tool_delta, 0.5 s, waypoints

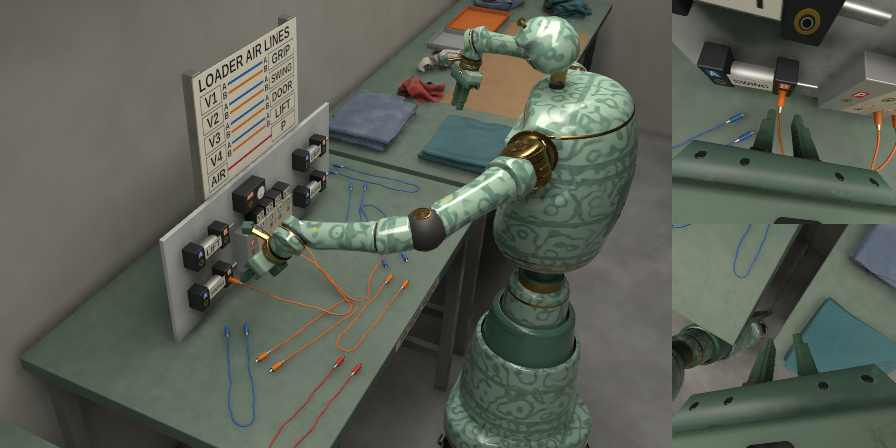R 396 1009 2135, -20 98 -7, -32 0 95, 26. L -198 1109 1392, -54 77 32, 50 -1 86, 22. Base. Camera 1234, 1 57 82, 100 -1 0

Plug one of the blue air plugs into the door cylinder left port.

R500500500 L468549455462477557504 B500500500
